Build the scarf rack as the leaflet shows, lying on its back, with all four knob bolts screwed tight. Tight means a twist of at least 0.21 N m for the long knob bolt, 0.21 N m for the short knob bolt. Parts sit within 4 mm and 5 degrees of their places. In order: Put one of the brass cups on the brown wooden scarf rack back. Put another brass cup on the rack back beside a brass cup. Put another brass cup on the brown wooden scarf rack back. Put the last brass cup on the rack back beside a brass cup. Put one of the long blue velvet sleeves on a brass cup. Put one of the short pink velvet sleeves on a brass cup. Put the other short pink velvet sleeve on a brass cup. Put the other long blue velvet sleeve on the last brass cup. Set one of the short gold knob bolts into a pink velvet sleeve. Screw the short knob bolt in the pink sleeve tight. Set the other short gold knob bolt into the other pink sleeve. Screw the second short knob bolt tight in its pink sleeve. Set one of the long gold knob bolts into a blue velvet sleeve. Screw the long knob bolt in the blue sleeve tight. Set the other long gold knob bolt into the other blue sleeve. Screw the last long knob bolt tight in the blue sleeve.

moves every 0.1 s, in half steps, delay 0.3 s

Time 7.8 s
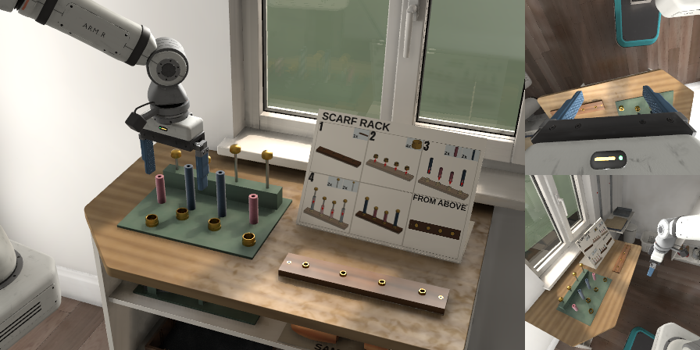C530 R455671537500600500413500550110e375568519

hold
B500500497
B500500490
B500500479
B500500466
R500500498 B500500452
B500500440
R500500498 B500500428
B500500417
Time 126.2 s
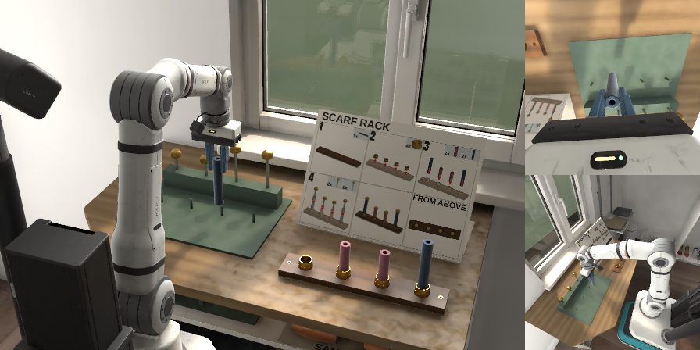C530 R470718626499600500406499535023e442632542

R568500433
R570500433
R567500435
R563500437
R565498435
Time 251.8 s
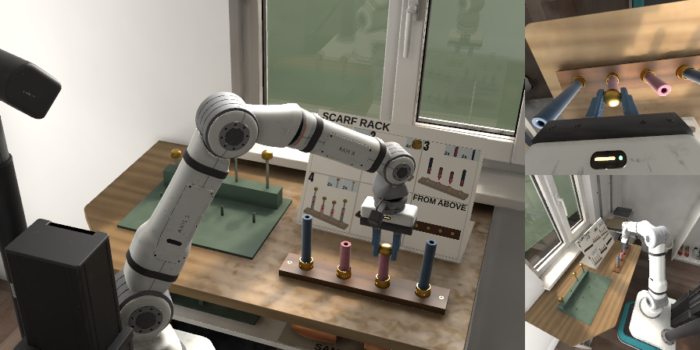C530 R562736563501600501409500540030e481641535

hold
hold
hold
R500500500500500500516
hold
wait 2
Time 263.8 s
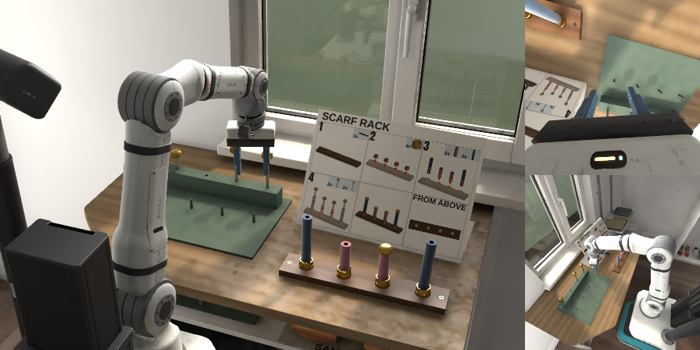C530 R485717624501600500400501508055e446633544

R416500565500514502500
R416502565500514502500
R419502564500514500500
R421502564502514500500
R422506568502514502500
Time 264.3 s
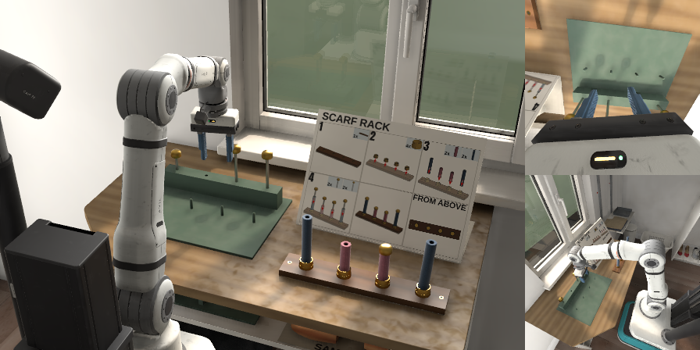C530 R462717642501600500402501522055e442636555

R426510568500514502500
R440524571
R458538577502504500500
R472544574
R483542565
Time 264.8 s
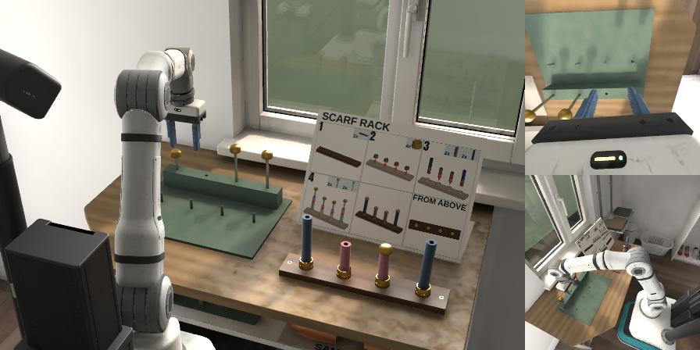C530 R442718660501600499406501534055e437643570

R490532549
R495520532
R497508514
hold
hold
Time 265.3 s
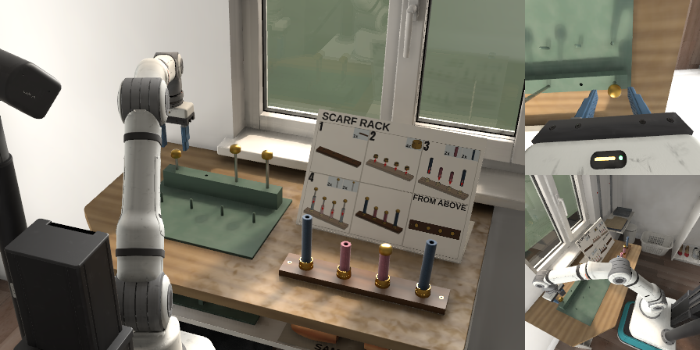C530 R436729676501600500406501535055e435654585

hold
hold
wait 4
R502510500
R502520500
R504532500498502502500
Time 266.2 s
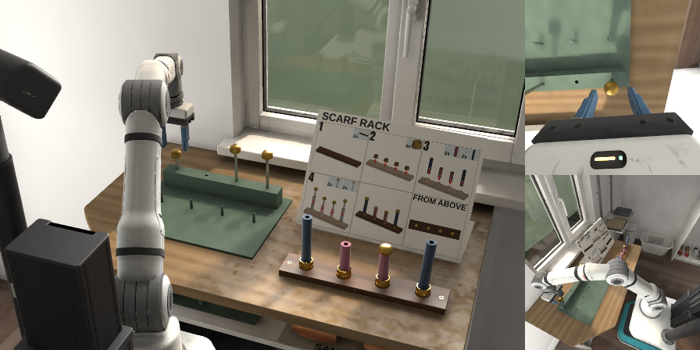C530 R435729677501600500406500535055e435654585

R504538500
R504532498
R502518498
R500506498
hold
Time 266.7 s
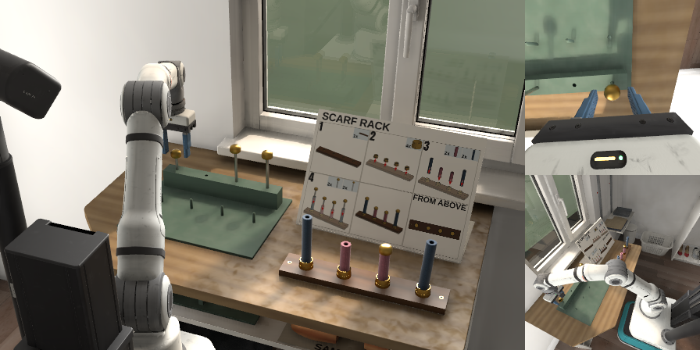C530 R436736677500600499407500536055e436655587

hold
R500500500
hold
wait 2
R498500498500500500460
R498500498500498500460
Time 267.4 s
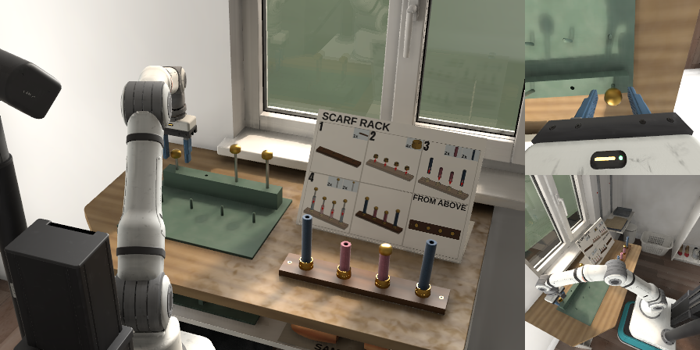C530 R436738677500600499407500536055e436656587

R498498500500498500460
R500498500500500500460
R500500500500500500461
hold
hold
hold
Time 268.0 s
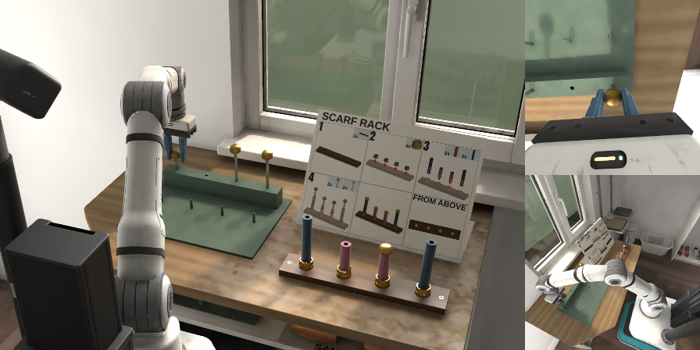C530 R436738677500600499406500535030e436655587

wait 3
R500478500
R500454500
R500424500
R500406496
R508412479
R518430455
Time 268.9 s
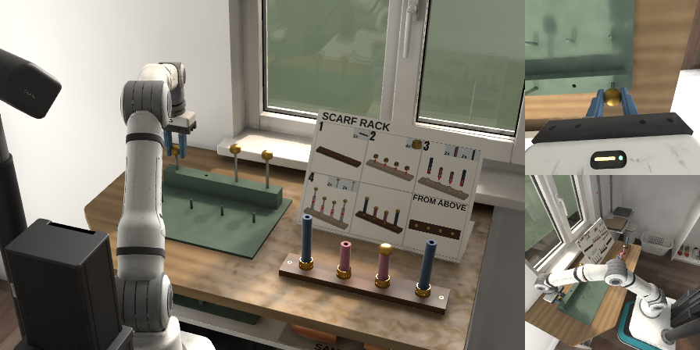C530 R436732677500600499406500535029e436654586

R530448432
R535460417
R541468413
R545472415
R556480422
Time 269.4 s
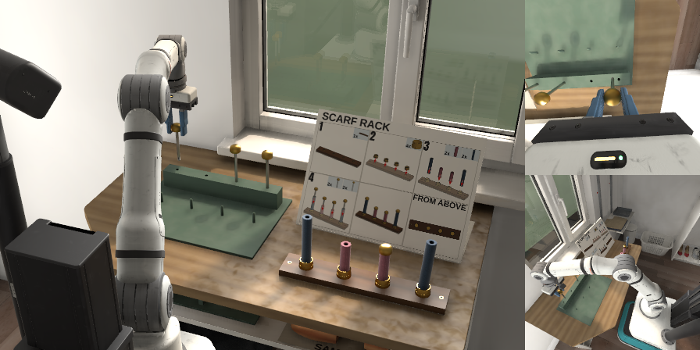C530 R440714669500600500406500535029e437646576

R570490429
R580498434
R583498439
R585498441
R585498441
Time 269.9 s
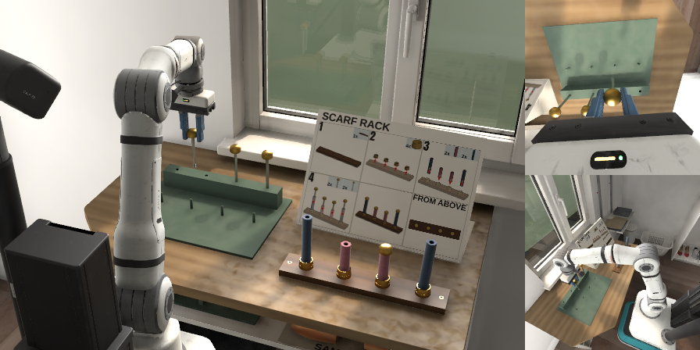C530 R454708647499600500406500535029e441636556

R585496443
R587492443
R585492441
R583494437
R581494438
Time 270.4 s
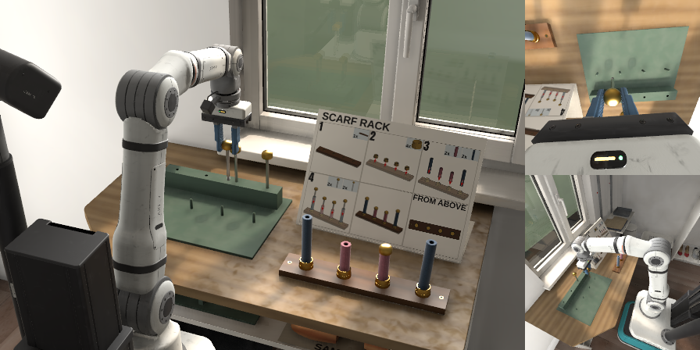C530 R479707629499600500406499535029e445633543

R581496440
R585498443
R589498441
R587494443
R583492443
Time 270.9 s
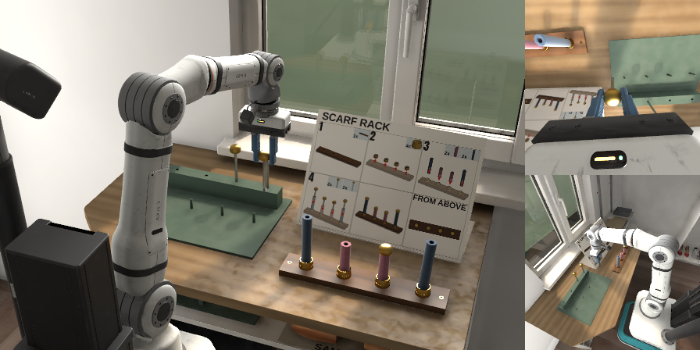C530 R501706613499600500406499535029e449632538

R581494442
R583496441
R581496436
R574496432
R558500422
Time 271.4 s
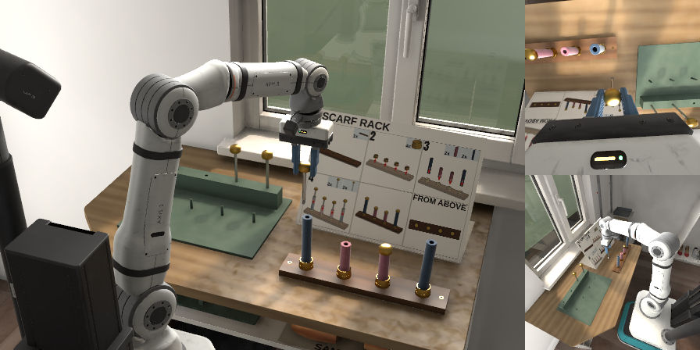C530 R522705598499600500406499535029e454633537

R541502417
R524510424
R515518441
R509526469
R505526490
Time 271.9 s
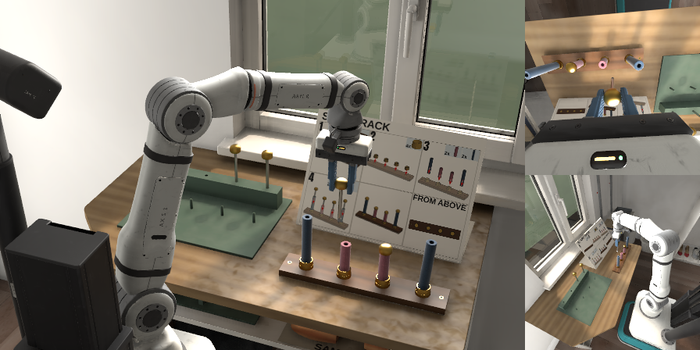C530 R540705576499600500406500535029e459633532

R502518500
hold
hold
hold
hold
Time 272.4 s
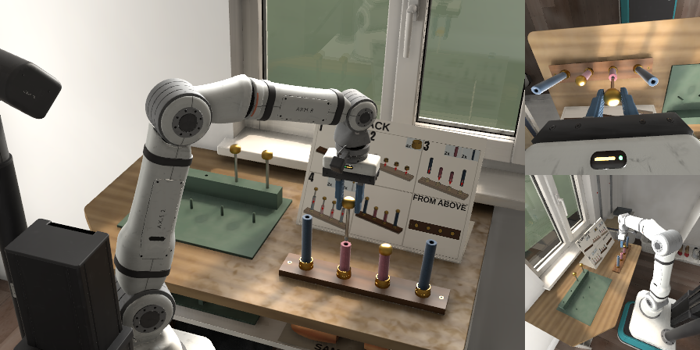C530 R542711571500600499406500535029e460633532

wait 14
R500504500
R500506500
R498508500
R498508500
R500508500
R500506500
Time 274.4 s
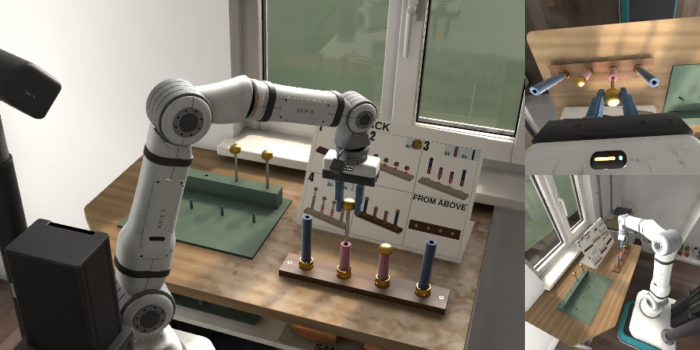C530 R542712571500600499406500535029e460633532

R500506500
R500506500
R500510500
R500510498
R500510498
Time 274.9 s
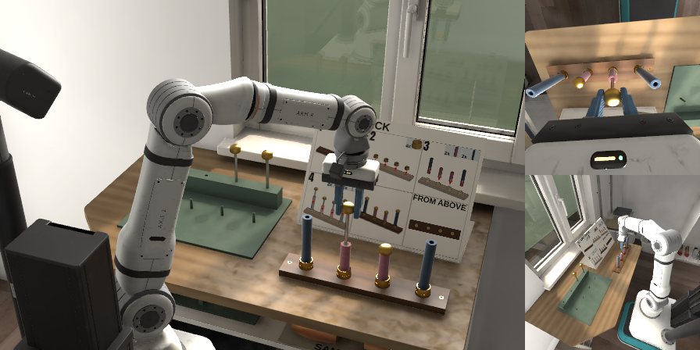C530 R542714571500600499406500535029e460633532

R500510500
R500510500
R500510500
R500510500
R500510500
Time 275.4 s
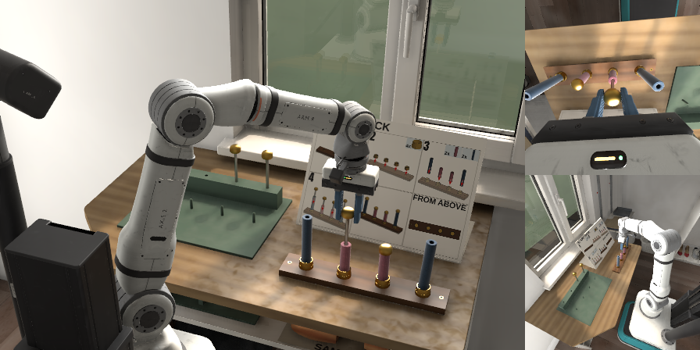C530 R542717571500600499406500535029e461634532

R498510500
R498510500
R500510500
R502510500
R500510500
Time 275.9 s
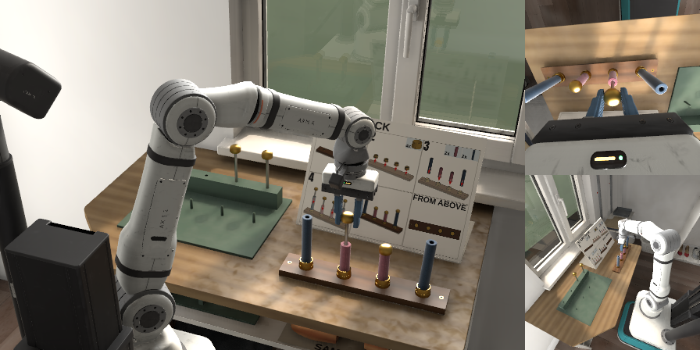C530 R542721571500600499406500535029e462634533

R500510500
R500510500
R500512500
R500512500
R500510500
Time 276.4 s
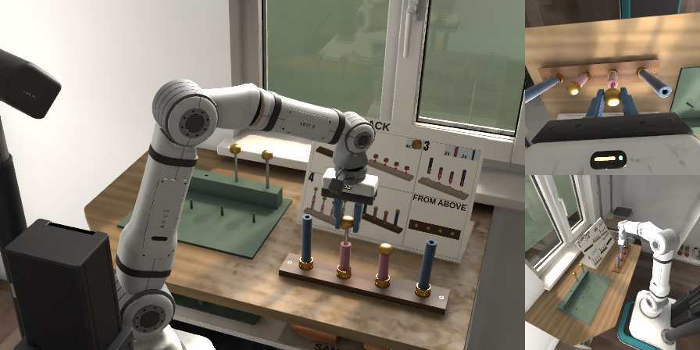C530 R542724571500600499406500535029e463634533

R500510500
R500510500
R500510500
R498510500
R498510500
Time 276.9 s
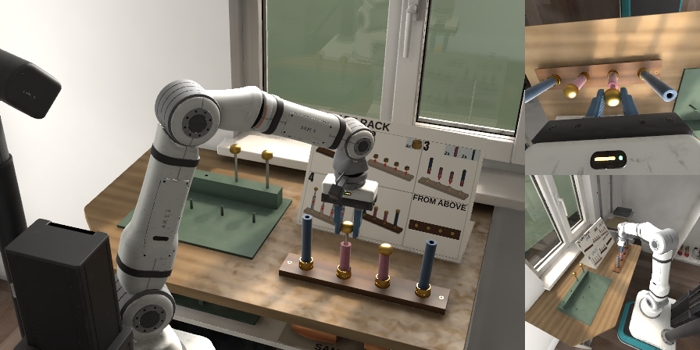C530 R542727571500600499406500535029e464634533

R500510500
R500510500
R500510500
R500508502
R500506500
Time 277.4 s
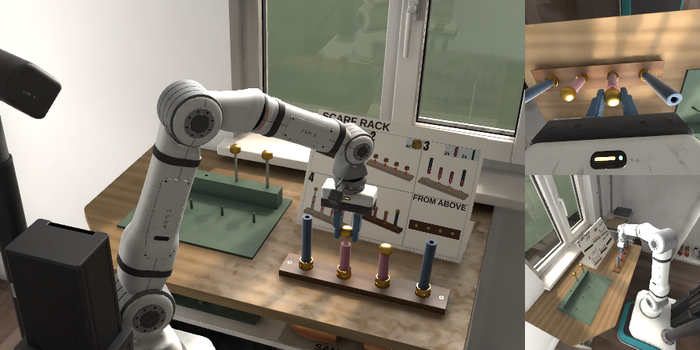C530 R542730571500600499406500535029e465635534

R498504500
R498502498
R500502498
R500504498
R500506500
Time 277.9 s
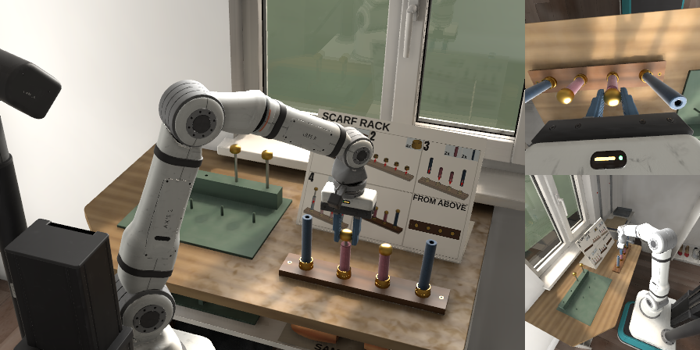C530 R541732571500600499406500535029e465635534

R500504502
R500504500
R500504500
R500504500
R500504500
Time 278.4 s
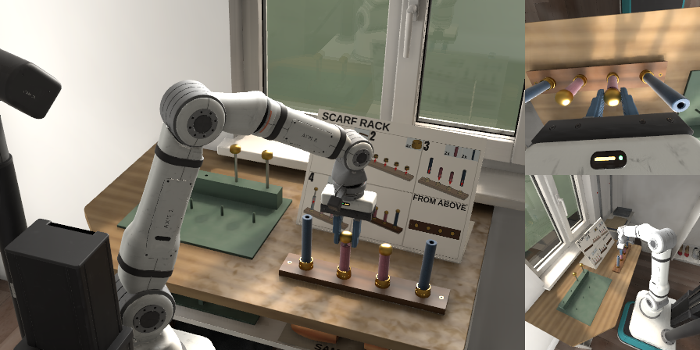C530 R542733571500600499406500535029e466635534

R498504498
R498506498
R500504498
R500498500
R500498498
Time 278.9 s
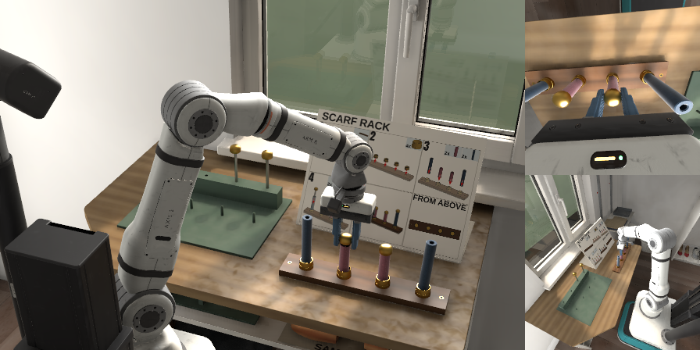C530 R541735571500600499406500535029e466635535

hold
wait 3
R500498498500500500505
hold
hold
hold
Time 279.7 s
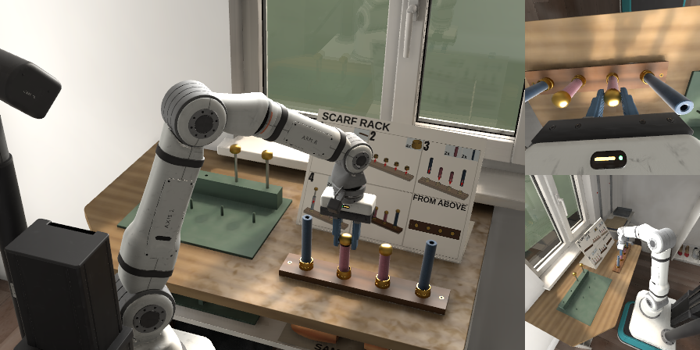C530 R541735571500600499406500535029e466635535

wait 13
R500498498500504500500
R500498498500516500500
R500498498500526500500
R500498498500530500500
R500498498500532500500
R500498498500532500500
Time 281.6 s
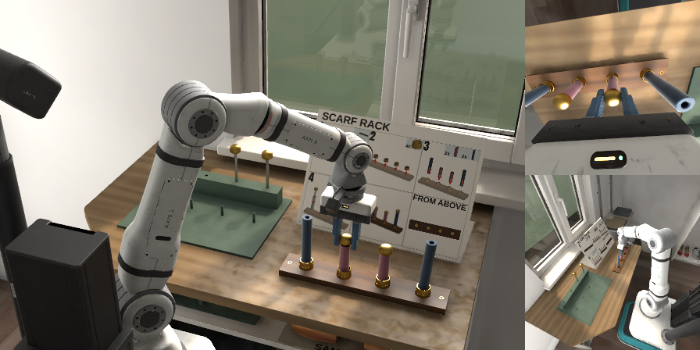C530 R541735571500600500410500545029e466635535

R500498498500532500500
R500498498500532500500
R500498498500532500500
R500498498500532500500
R500498498500532500500
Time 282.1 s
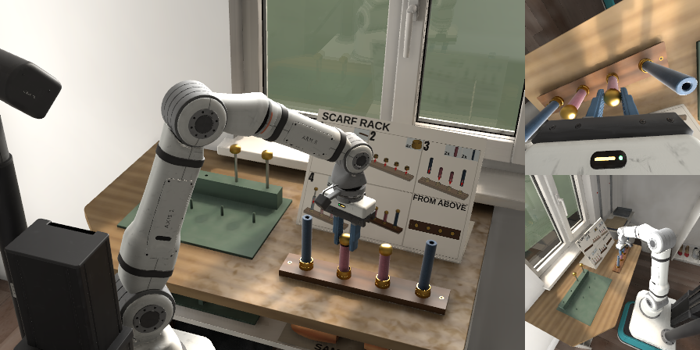C530 R542735571500600500425500566029e466635535

R500498498500532500500
R500498498500532500500
R500498498500532500500
R500498498500532500500
R500498498500532500500
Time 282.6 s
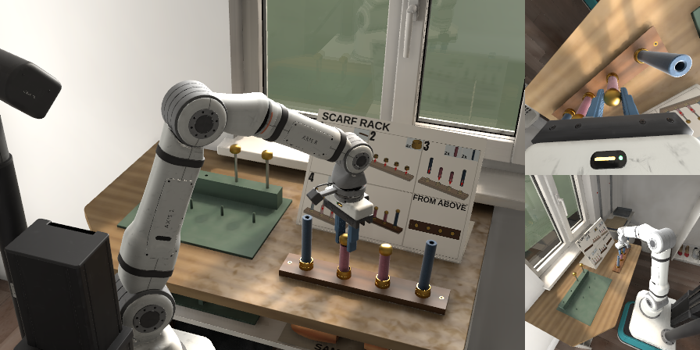C530 R542735571499600500447500585029e466635535

R500498498500532500500
R500498498500530500500
R500498498500528500500
hold
hold
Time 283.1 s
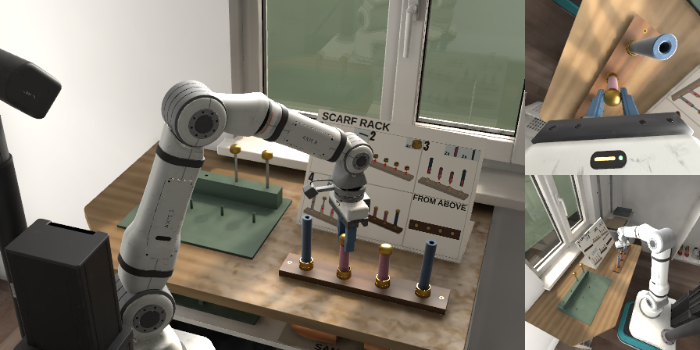C530 R542735571499600500477500597029e466635535

R500498498500502500500
R500498498500526500500
R500498498500558500500
R500498498500576500500
R500498498500580500500
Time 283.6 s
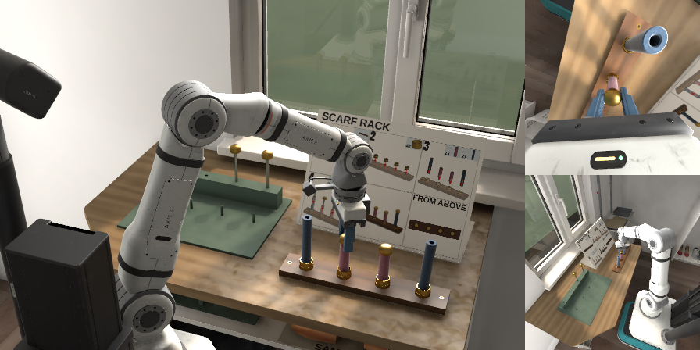C530 R542735571499600500491500600029e466635535

R500498498500582500500
R500498498500582500500
R500498498500582500500
R498498498500582500500
R498498498500582500500
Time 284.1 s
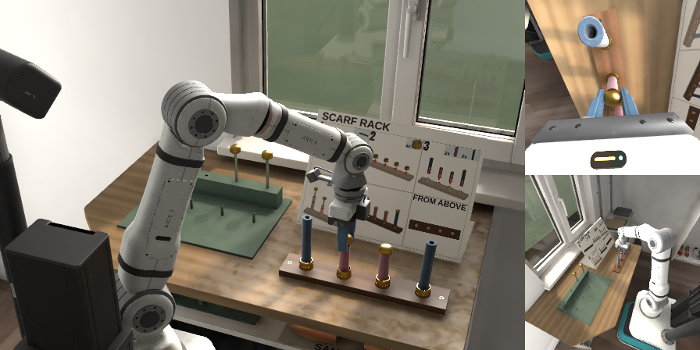C530 R542735571500600500553500585029e466635535

R498498498498582500500
R500498498498582500500
R500498498500582500500
R500498498500582500500
R500498498500582500500
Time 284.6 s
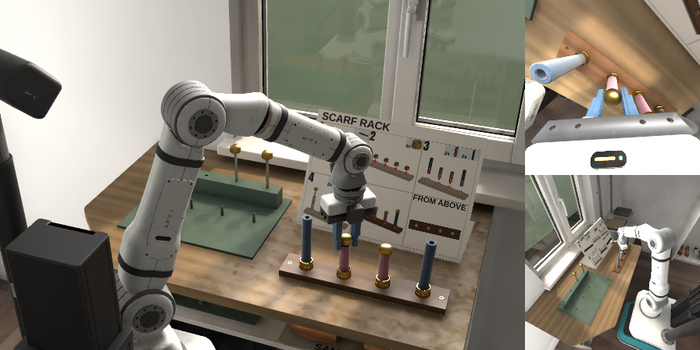C530 R542735571500600500597500525029e466635535

R500498498500580500500
R500498498500556500500
R500498498500524500500
R500498498500506500500
hold
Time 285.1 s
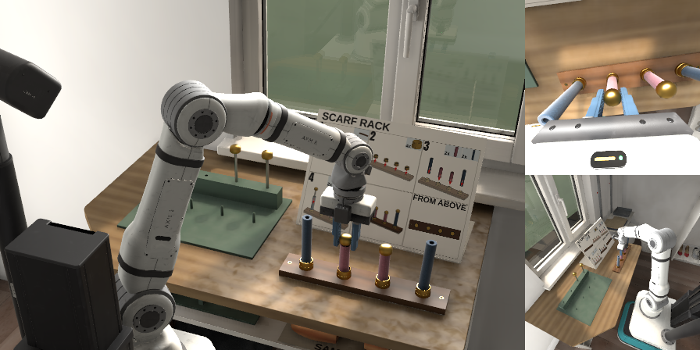C530 R542735571500600500589500454029e466635535

R500500500500500500516
hold
hold
hold
hold
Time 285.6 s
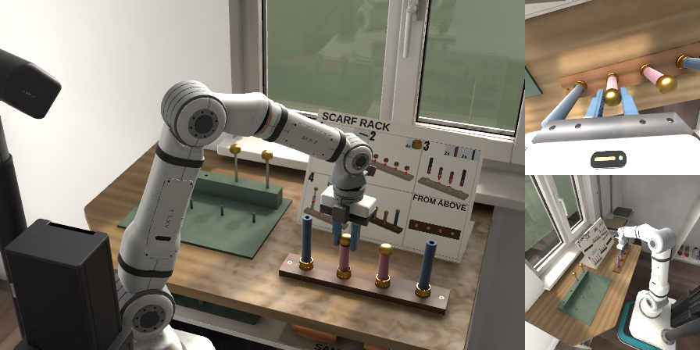C530 R542735571500600500586500449034e466635535

hold
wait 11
R500498500500492500500
R500498500500470500500
R500500500500448500500
R500500500500438500500
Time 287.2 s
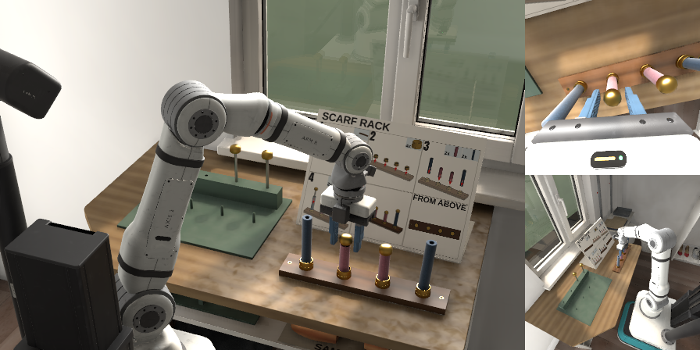C530 R542735571500600500586500449045e466635535

R500500500500438500500
R500500500500438500500
R500500500500438500500
R500500500500438500500
R500500500500438500500
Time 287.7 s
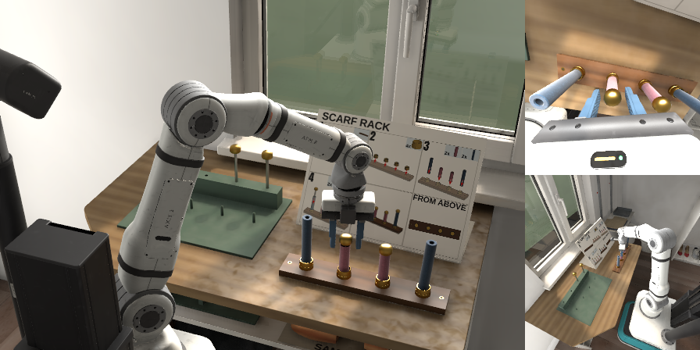C530 R542735571500600500600500503045e466635535

R500500500500438500500
R500500500500440500500
R500498500500440500500
R500498500500438500500
R500500500500438500500
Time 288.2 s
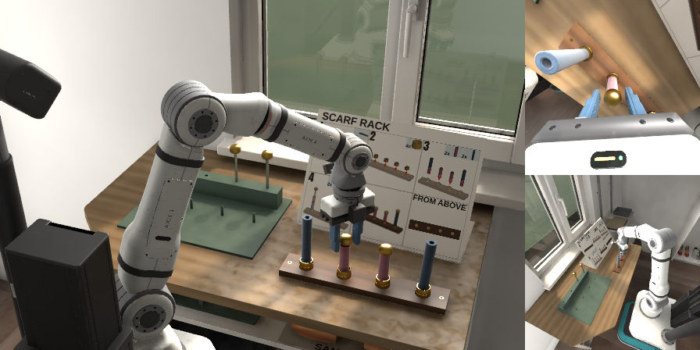C530 R542735571500600500582500557045e466635535

R500500500500438500500
R500500500500438502500
R500500500500438502500
R500500500500438500500
R500500500500438500500
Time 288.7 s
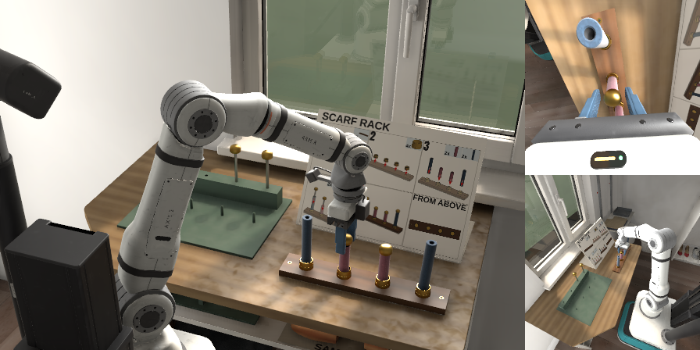C530 R542735571500600500542500591045e466635535

R500500500500438500500
R502500500500440500500
R500498500500440500500
R500498500500438500500
R500500500500438500500
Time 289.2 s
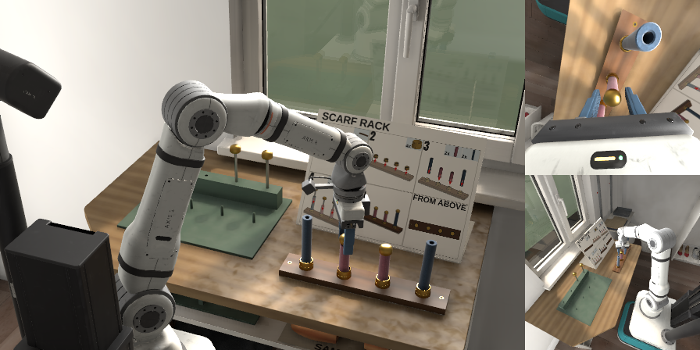C530 R542735571500600500480500598045e466636535

R500500500500438500500
R500500500500438500500
R500500500500438500500
R500500498500446500500
R498500498500470500500
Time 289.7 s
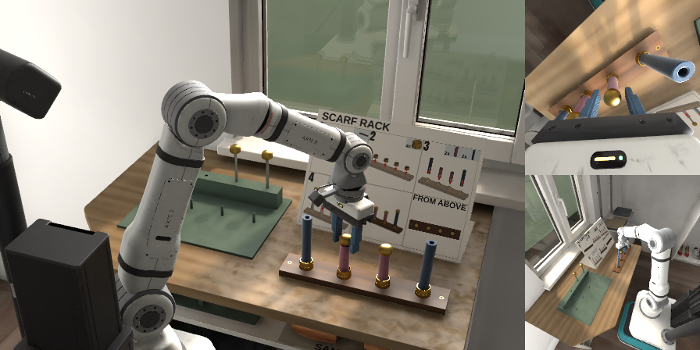C530 R542735571500600500429500571045e466635535

hold
hold
R502500500500500500500
hold
hold
hold
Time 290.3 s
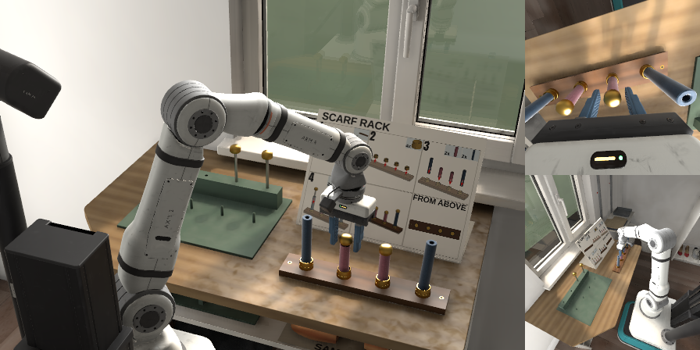C530 R541735571500600500414500551045e466635535

R500498500500500500495
hold
hold
R500500500500500500495
hold
R500500500500500500495
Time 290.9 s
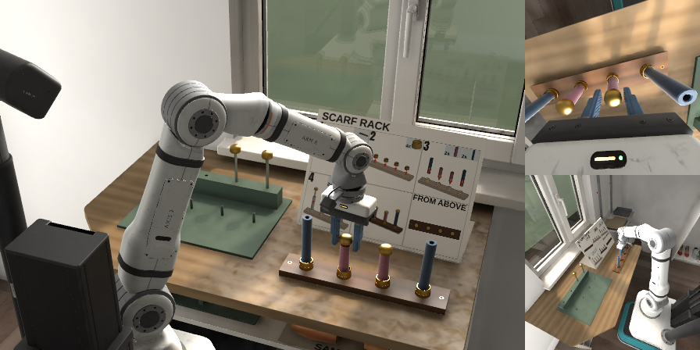C530 R542735571500600500414500551040e466635535

hold
R500500500500500500495
hold
R500500500500500500495
hold
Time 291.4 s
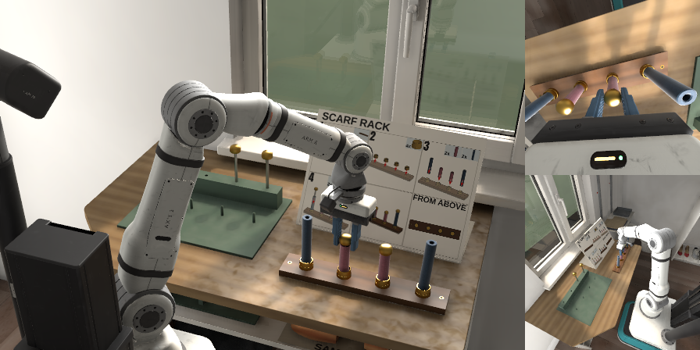C530 R541735571500600500414500551030e466635535

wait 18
R500500500500510500500
R500500500500540500500
R500500500500568500500
R500500500500578500500
R500500500500580500500
R500500500500580500500
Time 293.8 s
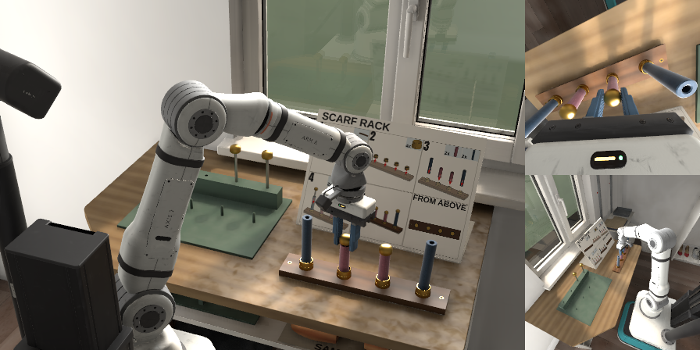C530 R541735571500600500431500572029e466635535

R500500500500580500500
R500500500500580500500
R500500500500580500500
R500500500500580500500
R500500500500580500500
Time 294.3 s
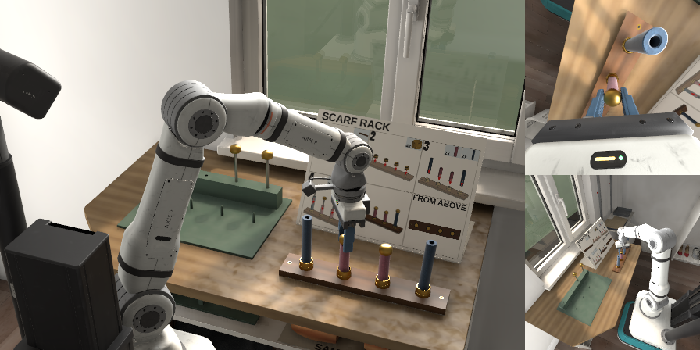C530 R542735571499600500499500600029e466635535

R500500500500578500500
R500500500500578500500
R500500500500580500500
R500500500500580500500
R500500500500580500500
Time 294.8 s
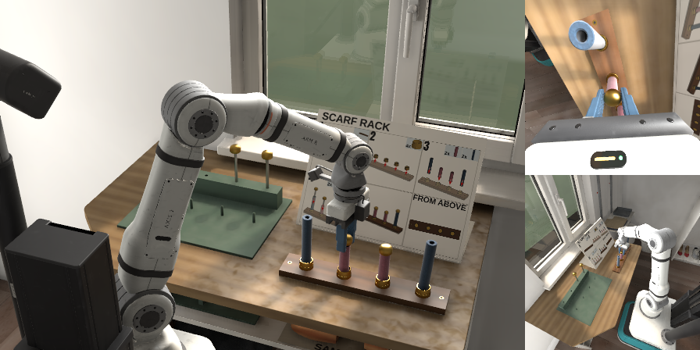C530 R542735571500600500561500579029e466635535

R500500500500580500500
R500500500500580500500
R500500500500580500500
R500500500500580500500
R500500500500580500500
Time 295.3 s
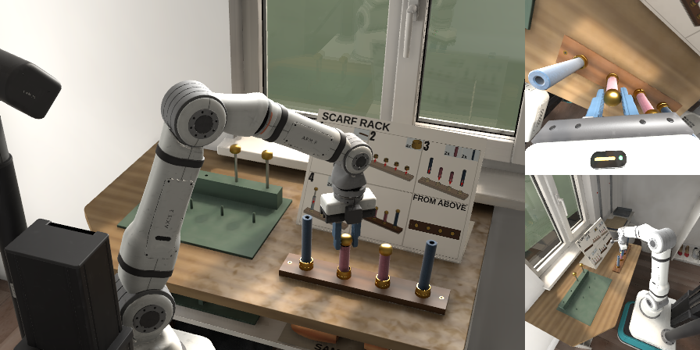C530 R542735571500600501599500517029e466635535

R500500500500570500500
R500500500500540500500
hold
hold
R500500500500500500516
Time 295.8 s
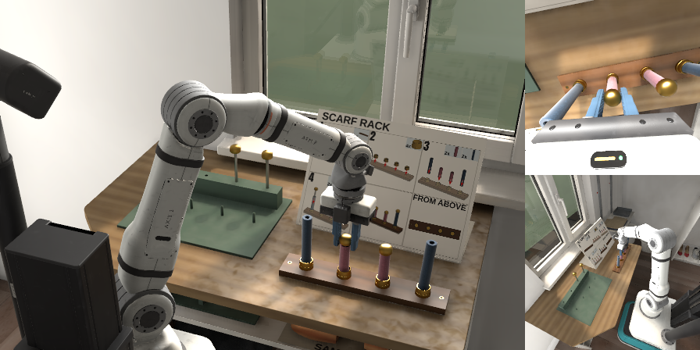C530 R542735571500600500587500451029e466635535

hold
hold
hold
hold
hold
